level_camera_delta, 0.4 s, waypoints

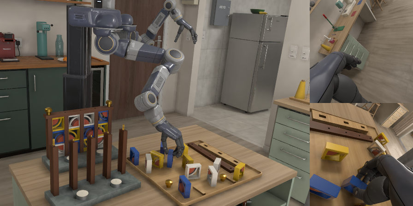R 103 542 1149, 0 100 0, 99 0 -12, 15, tips 16 34 125, 23 64 125, 4 64 123, -13 78 122, -25 85 109. L 200 160 1935, 0 100 0, -100 0 9, 96, tips 15 12 123, 21 -106 124, 4 -106 125, -13 -107 122, -28 -104 102. Base. Camera 604, 2 28 96, 100 -7 0

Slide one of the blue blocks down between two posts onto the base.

R500493500500500500485t500514496i499494498m500494498r500500500l500503499 L500500500 B500500500
